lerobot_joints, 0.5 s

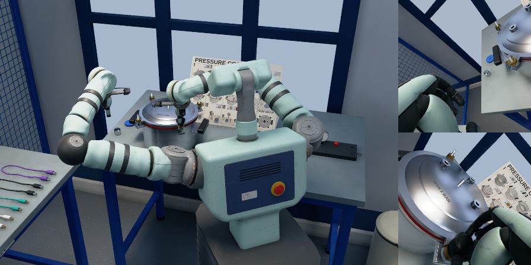R joints 129 19 -83 89 127 -123 161, 459 105 1030, -1 1 -100, 91 -42 -1, 20, tips 14 17 91, 14 62 92, 5 37 55. L joints 90 110 -51 115 124 -89 60, 463 379 1115, 0 0 -100, -100 0 0, 18, tips 14 -18 91, 14 -60 92, 5 -37 63. Torso joints 178. Base. Camera -1033 530 1924, 81 -27 -52, -32 -95 -1
{"right_j1.pos": 129.1, "right_j2.pos": 19.2, "right_j3.pos": -82.8, "right_j4.pos": 88.6, "right_j5.pos": 126.7, "right_j6.pos": -122.5, "right_j7.pos": 161.2, "right_grip.pos": 25, "right_thumb_x.pos": 13.8, "right_thumb_y.pos": 16.8, "right_thumb_z.pos": 90.8, "right_index_x.pos": 13.8, "right_index_y.pos": 61.8, "right_index_z.pos": 92.0, "right_middle_x.pos": 5.1, "right_middle_y.pos": 37.1, "right_middle_z.pos": 55.0, "left_j1.pos": 89.8, "left_j2.pos": 110.4, "left_j3.pos": -50.8, "left_j4.pos": 115.1, "left_j5.pos": 123.8, "left_j6.pos": -88.6, "left_j7.pos": 59.8, "left_grip.pos": 22, "left_thumb_x.pos": 13.9, "left_thumb_y.pos": -18.3, "left_thumb_z.pos": 90.6, "left_index_x.pos": 13.8, "left_index_y.pos": -60.0, "left_index_z.pos": 92.0, "left_middle_x.pos": 4.8, "left_middle_y.pos": -36.7, "left_middle_z.pos": 62.7, "t1.pos": 178.2, "forward.pos": 0.0, "left.pos": 0.0, "turn_left.pos": 0.0}

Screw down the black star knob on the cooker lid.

{"right_j1.pos": 112.4, "right_j2.pos": 25.3, "right_j3.pos": -66.5, "right_j4.pos": 100.7, "right_j5.pos": 105.2, "right_j6.pos": -116.7, "right_j7.pos": 126.8, "right_grip.pos": 30, "right_thumb_x.pos": 13.3, "right_thumb_y.pos": 13.7, "right_thumb_z.pos": 90.8, "right_index_x.pos": 12.8, "right_index_y.pos": 64.1, "right_index_z.pos": 92.0, "right_middle_x.pos": 5.1, "right_middle_y.pos": 37.1, "right_middle_z.pos": 54.5, "left_j1.pos": 89.6, "left_j2.pos": 110.4, "left_j3.pos": -51.1, "left_j4.pos": 115.1, "left_j5.pos": 123.6, "left_j6.pos": -88.1, "left_j7.pos": 59.6, "left_grip.pos": 22, "left_thumb_x.pos": 13.1, "left_thumb_y.pos": -18.0, "left_thumb_z.pos": 90.6, "left_index_x.pos": 13.6, "left_index_y.pos": -59.9, "left_index_z.pos": 92.0, "left_middle_x.pos": 4.8, "left_middle_y.pos": -36.5, "left_middle_z.pos": 62.3, "t1.pos": 179.8, "forward.pos": 0.0, "left.pos": -0.1, "turn_left.pos": 0.0}
